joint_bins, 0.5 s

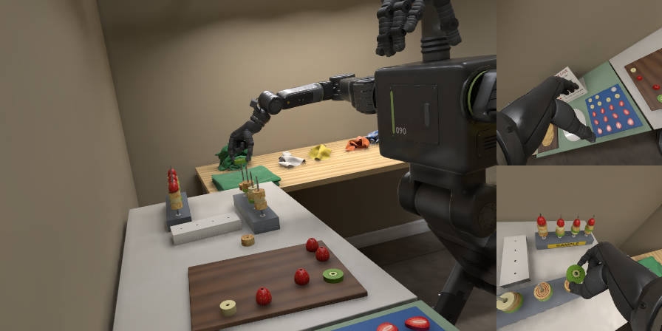R joints 87 114 -88 118 -109 50 -116, 338 -544 179, 27 26 -93, 70 -71 0, 24, tips 15 19 124, 15 71 125, 7 44 66, -10 42 59, -21 40 53. L joints 118 62 -56 104 91 -115 40, 360 327 485, 0 0 -100, -100 1 0, 96, tips 15 12 123, 21 -106 124, 4 -106 125, -13 -107 122, -28 -104 102. Torso joints 337. Base. Camera 785 761 480, -33 -91 -23, -92 37 -13

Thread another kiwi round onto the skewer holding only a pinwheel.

120 126 106 126 107 102 142 22 127 128 129 128 128 128 128 128 129 128 128 128 128 128 129 128 128 128 128 128 128 128 255 128 128 128 128 128 128 128 128 128 128 128 128 128 128 128 128 128 128 128
